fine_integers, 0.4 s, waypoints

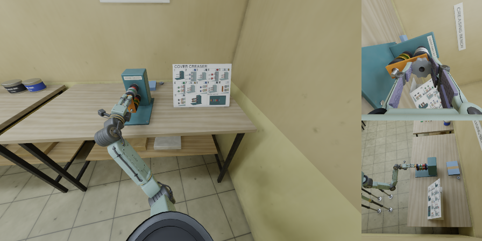R 844 154 170, 99 -14 0, -4 -31 95, 42. Base. Head -12 40. Camera 239 -17 509, 75 -15 -64, -20 -98 0
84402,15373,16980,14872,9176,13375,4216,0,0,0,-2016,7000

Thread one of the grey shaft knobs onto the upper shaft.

84520,15450,16980,16786,7097,15534,2967,5,-1,0,-2007,6999
